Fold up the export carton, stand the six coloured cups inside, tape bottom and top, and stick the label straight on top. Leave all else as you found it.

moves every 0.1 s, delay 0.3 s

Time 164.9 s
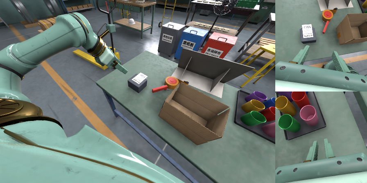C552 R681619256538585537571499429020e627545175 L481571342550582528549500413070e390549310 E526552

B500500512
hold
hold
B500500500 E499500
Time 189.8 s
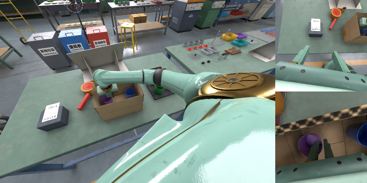C552 R454628339495598518594499533016e529577336 L390571254492582557599500513070e387549154 E458552

R507451503500500499504
R518457510e513473513
R531471517500499500500
R541487523499498500500
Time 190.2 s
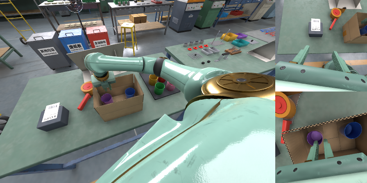C552 R454605339495598518594499534017e528563343 L390571254492582557599500513070e387549155 E458552

R546497526499497499500
R548501526e549502499
R548501526500498499500e548502495
R549500527500498500500e548498493
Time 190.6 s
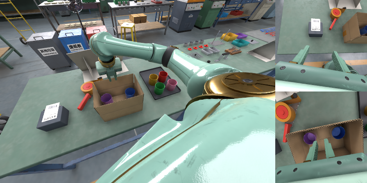C552 R466594345494598518594499535020e539559346 L390571254492582557599500513070e387549154 E458552

R548500527500498500500
R546500526500497499500
R546499526
R547498526500498500500
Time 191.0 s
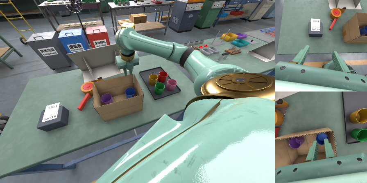C552 R490595359494598517592499539020e566558343 L390571254492582557599500513070e387549154 E458552

R547498526500498500500
R547498526500498500500
R546501526500497499500
R546505526500497499500
